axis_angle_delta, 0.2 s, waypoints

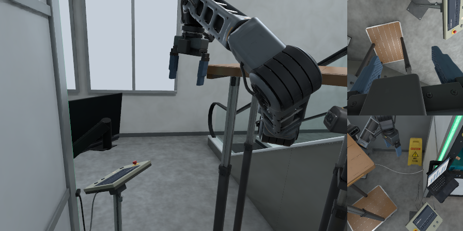R 527 -252 1484, 0 -10 -99, 0 -99 10, 94. Camera 1123 124 1558, -79 -55 -27, -58 81 4

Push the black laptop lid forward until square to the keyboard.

position: 2.9 -3.8 -0.5; rotation: -1.00 -0.03 0.01 1.8
